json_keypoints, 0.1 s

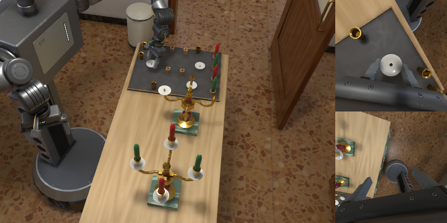R 360 -359 1240, 0 0 -100, -72 -70 0, 110. L 361 425 895, -14 -24 -96, -87 50 0, 57. Base. Camera 951 -783 2200, -23 57 -79, 91 41 4
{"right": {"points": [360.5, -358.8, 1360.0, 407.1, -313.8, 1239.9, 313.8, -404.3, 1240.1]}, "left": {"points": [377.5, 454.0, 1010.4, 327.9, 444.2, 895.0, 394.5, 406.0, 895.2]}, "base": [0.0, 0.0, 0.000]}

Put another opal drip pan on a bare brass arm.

{"right": {"points": [360.0, -359.3, 1360.0, 406.8, -314.1, 1240.0, 313.5, -404.6, 1239.9]}, "left": {"points": [387.4, 448.0, 1022.2, 344.2, 432.6, 906.8, 401.1, 403.9, 907.0]}}
